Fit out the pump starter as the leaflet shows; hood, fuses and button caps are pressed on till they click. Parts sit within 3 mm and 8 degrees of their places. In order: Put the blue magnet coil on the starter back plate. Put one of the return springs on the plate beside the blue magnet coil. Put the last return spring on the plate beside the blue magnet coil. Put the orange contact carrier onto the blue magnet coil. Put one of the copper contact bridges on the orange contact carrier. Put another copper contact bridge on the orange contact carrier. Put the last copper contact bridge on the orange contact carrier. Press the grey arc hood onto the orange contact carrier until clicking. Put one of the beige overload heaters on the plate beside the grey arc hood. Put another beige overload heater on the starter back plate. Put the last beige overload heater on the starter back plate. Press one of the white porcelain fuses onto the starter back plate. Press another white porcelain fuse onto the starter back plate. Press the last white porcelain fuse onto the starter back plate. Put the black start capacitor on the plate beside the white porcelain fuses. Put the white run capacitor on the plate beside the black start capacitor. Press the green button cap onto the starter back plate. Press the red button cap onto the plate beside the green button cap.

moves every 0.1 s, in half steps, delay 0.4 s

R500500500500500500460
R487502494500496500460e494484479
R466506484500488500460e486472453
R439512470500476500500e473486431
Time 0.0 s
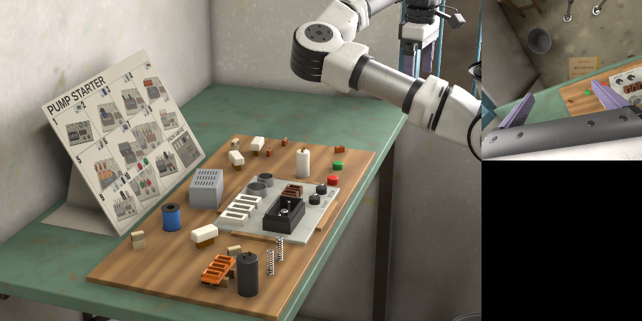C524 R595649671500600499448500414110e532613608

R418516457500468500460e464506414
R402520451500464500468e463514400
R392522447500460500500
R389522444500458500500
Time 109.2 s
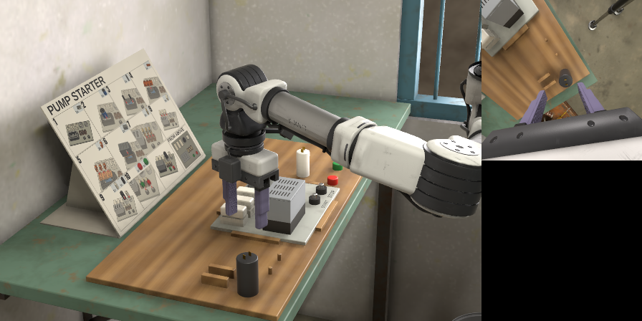C524 R497673545501600500570499429060e567626487

hold
hold
R500514500500500500494
R500528500500498500500
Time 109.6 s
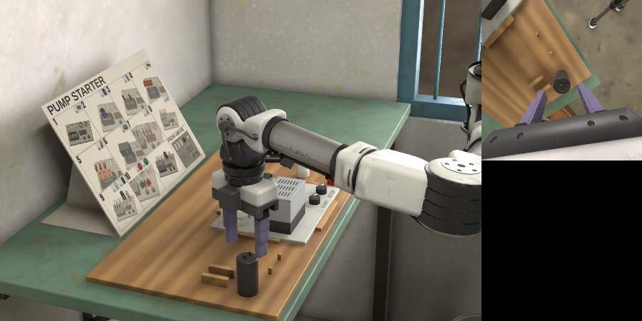C524 R497680544501600500569499428060e568628487

R500538500
R500536500500498500504
R500532500
R500524500
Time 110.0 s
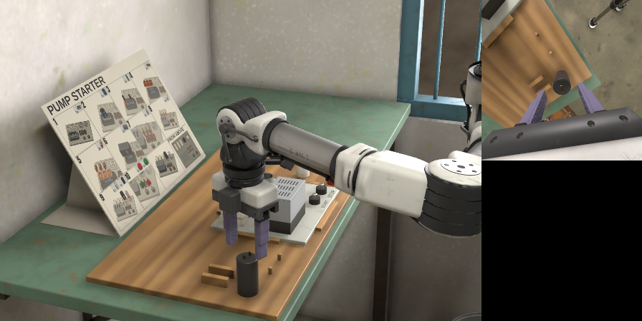C524 R497682544501600500570499428060e568629487

hold
hold
R500500500
hold
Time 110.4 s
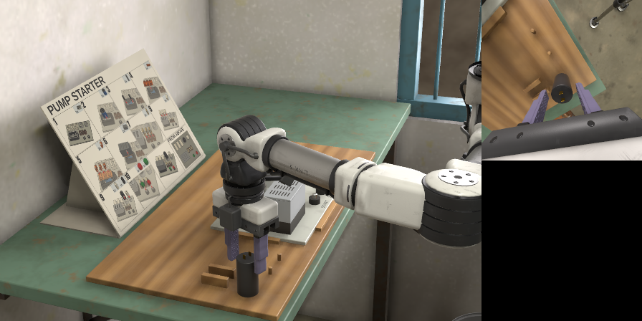C524 R497690544501600500570499429054e568633486

hold
hold
R500500500500500500474
hold
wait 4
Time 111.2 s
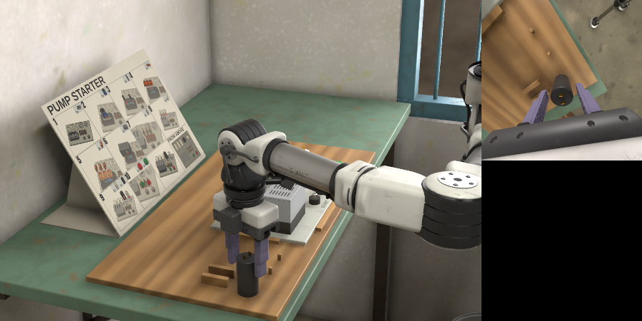C524 R497690544501600500570499429054e568633486

R500486503
R501462508
R502440528500496500500
R505428561500492500500
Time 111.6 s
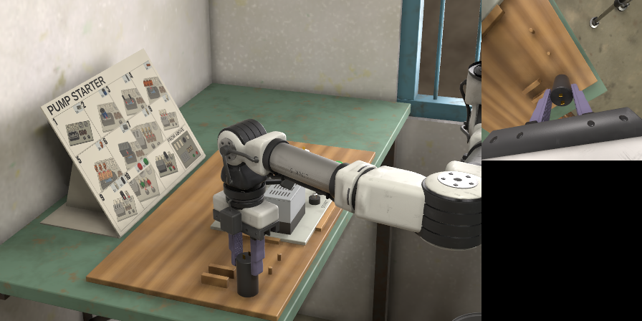C524 R497690544501600500570499429037e568633486

R507430592500488500500
R507442613500486500500
R508454624500484500500
R509464628500484500500
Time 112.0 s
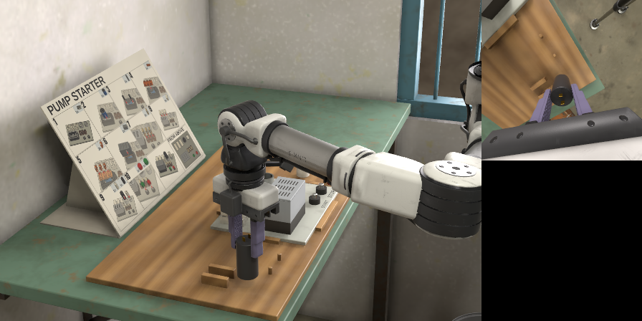C524 R498681548501600500572499431037e567629487

R509474631500484500500
R508484633500484500500
R508492633501484499500
R508500633503482500500
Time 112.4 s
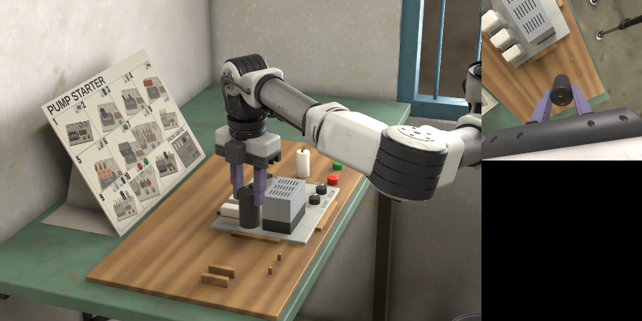C524 R499669572501600499579499439037e554620497

R508510633501482501500
R509522631500484500500
R509536620500486500500
R506552599501488501500
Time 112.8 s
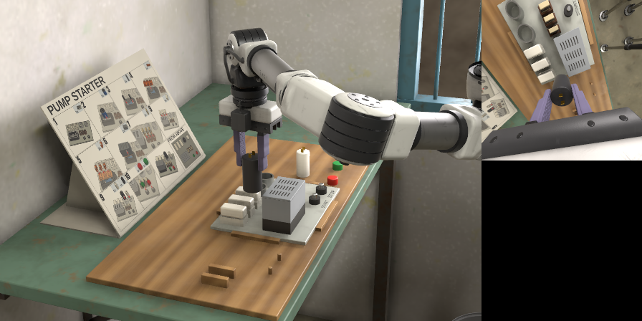C524 R501666601501600499586499449037e538614515

R503556569501490501500
R501550535
R501534511
R499516501
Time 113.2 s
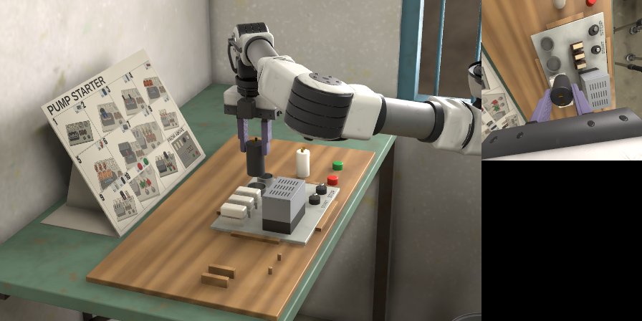C524 R503672627501600499591499459037e527614537

R499504499
hold
hold
hold
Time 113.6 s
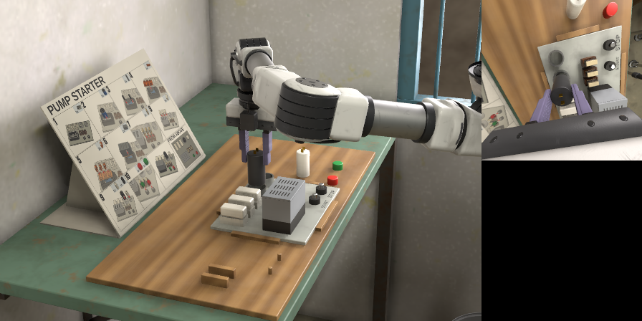C524 R503681634501600499593499462037e523618546

hold
hold
R501498499
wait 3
R500506500
R499512501501498501500
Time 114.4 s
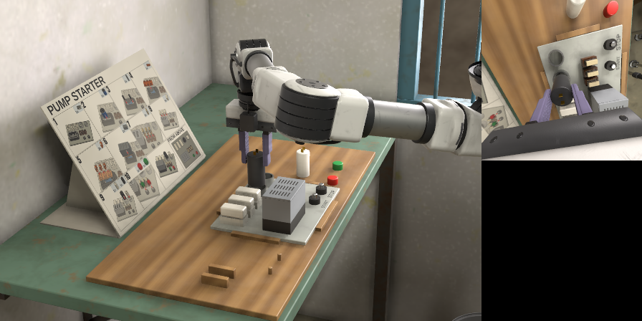C524 R503681634501600499593499462037e523618545

R499520501
R500522500
R500522500
R500520500
R500514500
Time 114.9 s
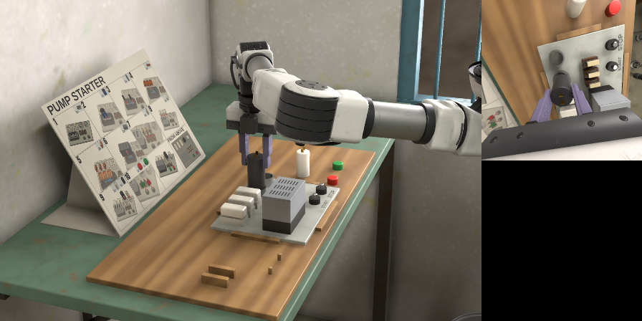C524 R503683634500600500593500463037e523619545

hold
hold
R500500500500500500514
R500500500500500500511
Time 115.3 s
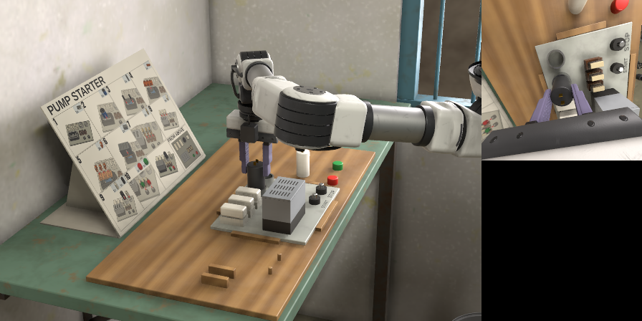C524 R503688634500600500593500463037e523622545

hold
hold
R500496500
R500476500
R501452501
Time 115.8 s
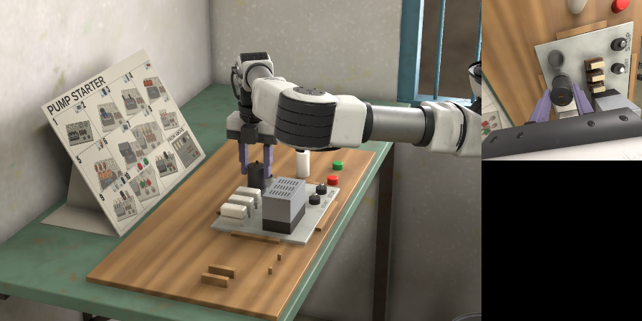C524 R503688634500600500593500463047e523622545

R512430511
R524422524
R544440544499498499500
R560466561
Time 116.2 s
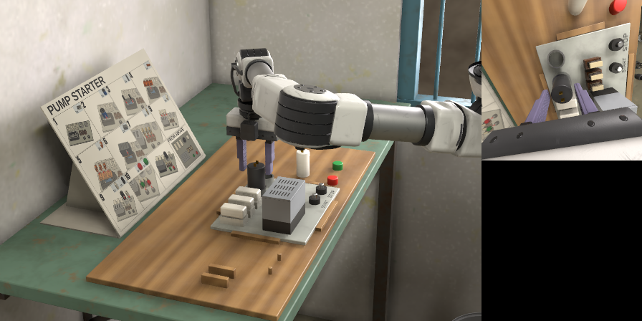C524 R503683634500600500593500463048e523619545

R576498578500498500500
R580522582500496500500
R574540573
R559546560500498500500
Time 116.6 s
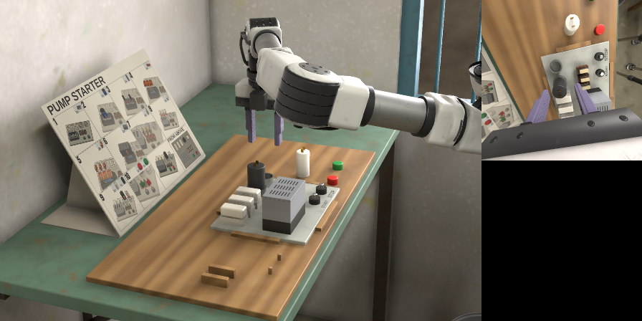C524 R510671641500600500593500464048e524613549

R539544540
R521534521
R509520508
hold
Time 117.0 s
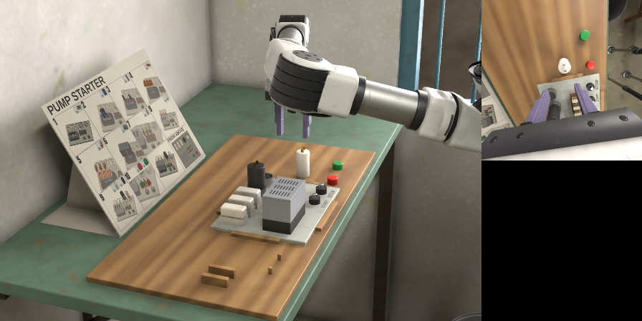C524 R526676657500600499594500466048e522613564

R500500500
hold
hold
hold
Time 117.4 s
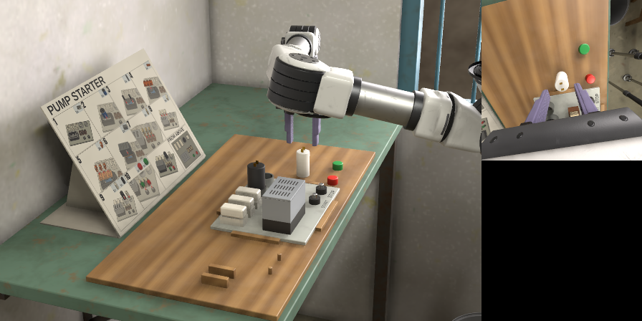C524 R530682661500600499594500466048e521616571

R500514500500498500500
R501526501
R501534501e495526503
R501534501e495526503
R500532500e496520502
R500522500e499508501
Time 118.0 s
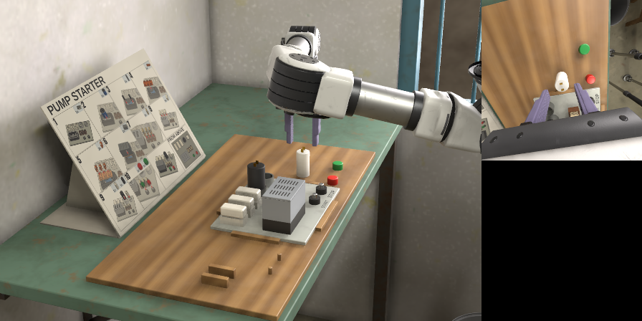C524 R530683661500600500594500467048e521616571

R500512500
hold
hold
hold
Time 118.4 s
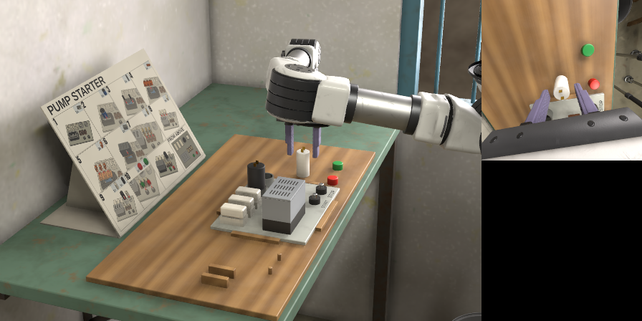C524 R530690661500600499594500467048e520621572

R500500500500500500472
hold
hold
hold
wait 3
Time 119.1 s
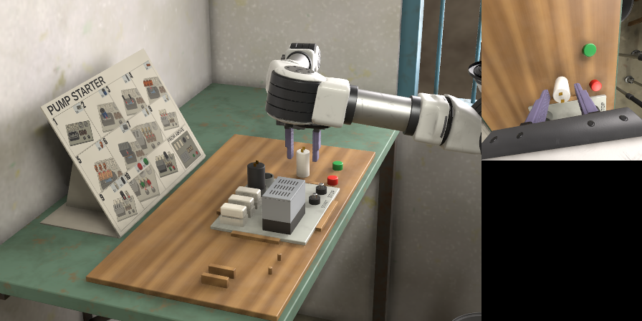C524 R530692661500600499594500467047e520621572

hold
R497486497
R488464492
R466444478500502500500
R436438457500504500500
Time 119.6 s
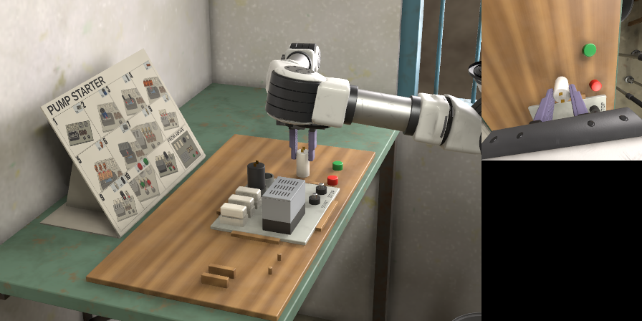C524 R530692661500600499594500467029e520621572

R420452445500506500500
R416478441500506500500
R433506454
R459526474
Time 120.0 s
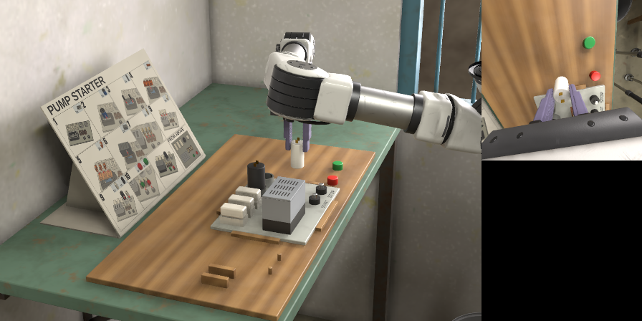C524 R525683658500600500594500466029e521618569

R482526490499502501500
R493514496
hold
hold
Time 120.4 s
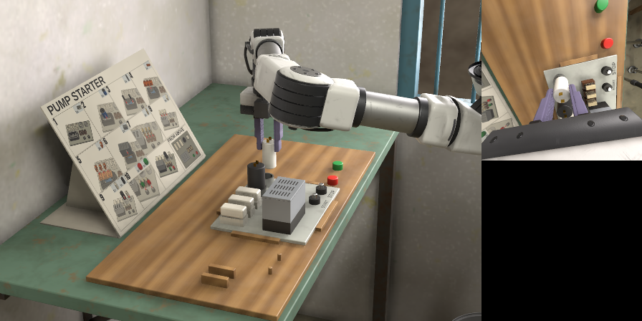C524 R510680648500600500593500463029e521617557

hold
R500506500
R500512500
R501518501
R501522501
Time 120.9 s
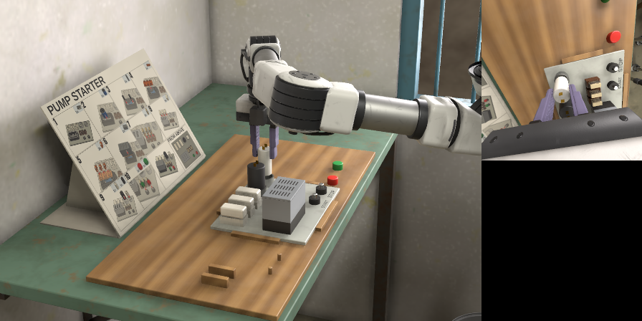C524 R508683647500600499593500462029e521619557

R500524500
R500522500
R500514500
hold
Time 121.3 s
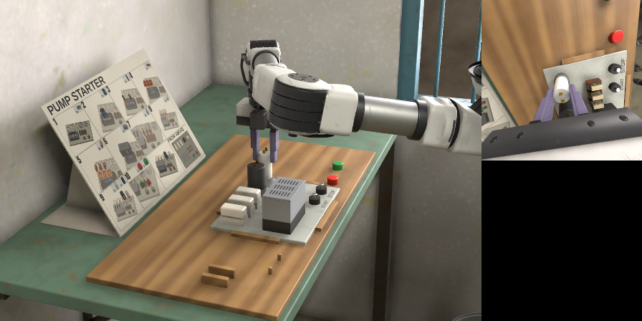C524 R508687647500600499593500462029e521621557

hold
hold
R500500500500500500515
R500500500500500500511
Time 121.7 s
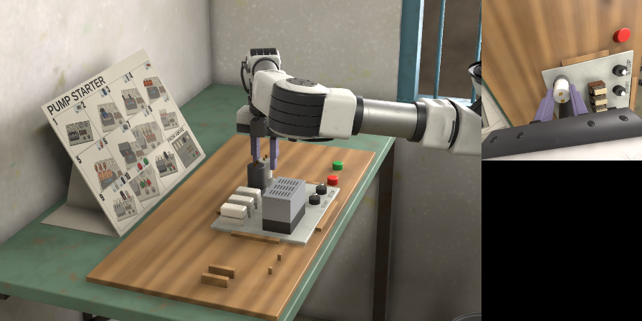C524 R508690647500600499593500462029e520622557

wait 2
R500496500
R500476500
R503454500
R513438506
R528432514
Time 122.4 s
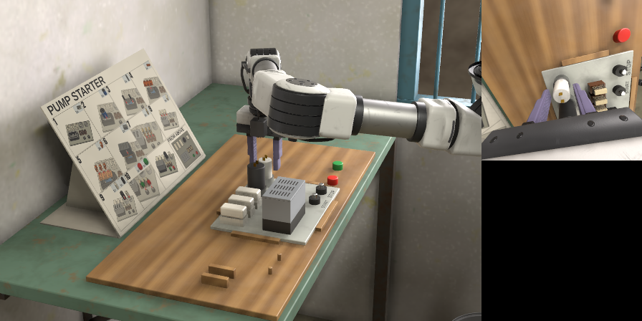C524 R508690647500600499593500462044e520622557

R551450527
R575478539
R592508550
R600530553
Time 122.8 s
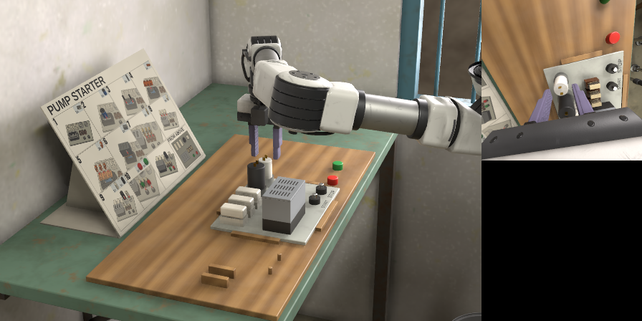C524 R510679648500600500593500462040e522616558

R601546555
R597556551
R583558545
R567556536501498499500
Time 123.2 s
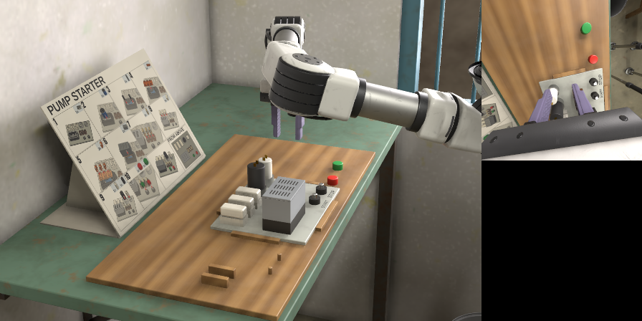C524 R524676655500600499593500462040e522613564

R545546524
R528534514
R512518505
R504506501
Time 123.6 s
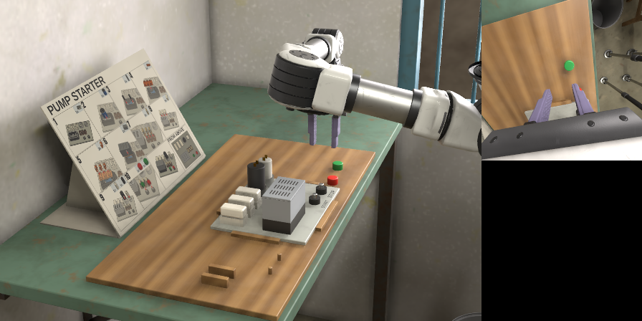C524 R546688667500600499593500462040e522618581

hold
hold
R499516501
R499530501
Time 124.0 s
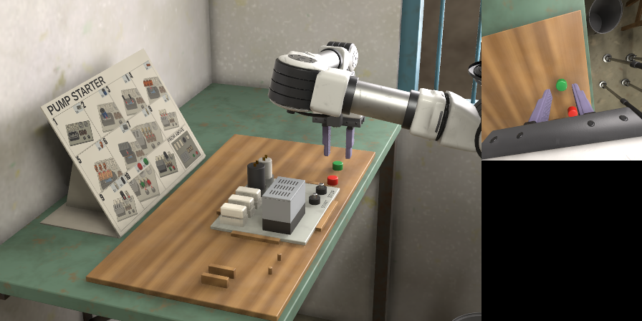C524 R551694669500600499593500463040e522620584

R500534500
R501528499
R500516500
hold
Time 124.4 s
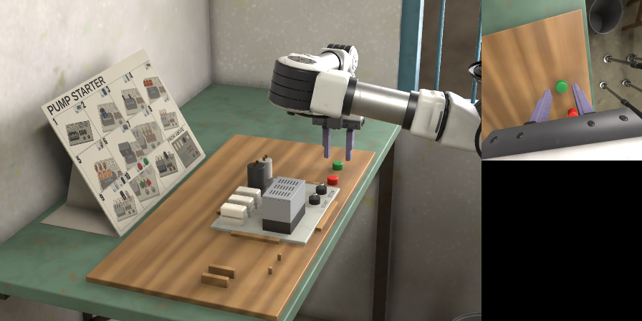C524 R551696669500600500593500463040e522621584

R500500500
hold
R500500500500500500474
hold
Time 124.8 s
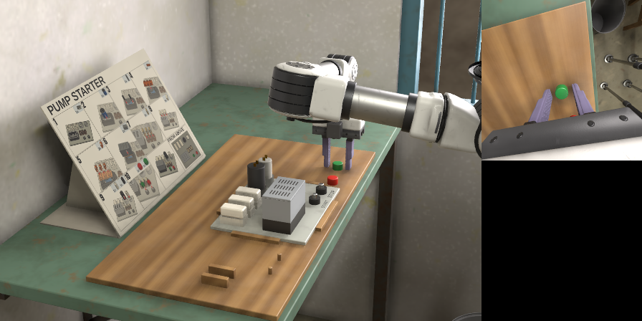C524 R551701669500600500593500463040e522624585

hold
hold
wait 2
R500496497
R498482490
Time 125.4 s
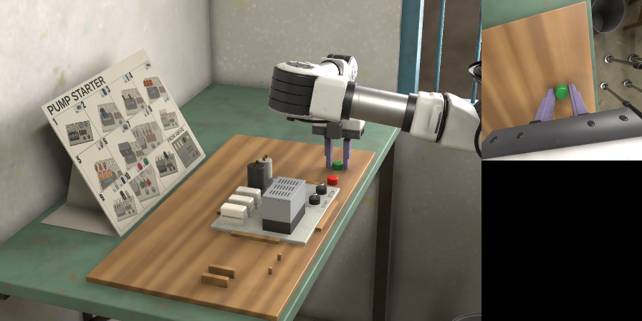C524 R551701669500600500593500463023e522624585

R492466479
R480462453
R471464427
R464470404
R460476395
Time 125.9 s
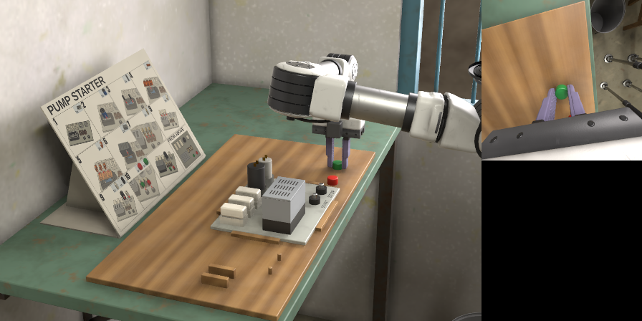C524 R551700669500600500593500463023e522623584

R458484391
R458492391
R464498402
R470504420
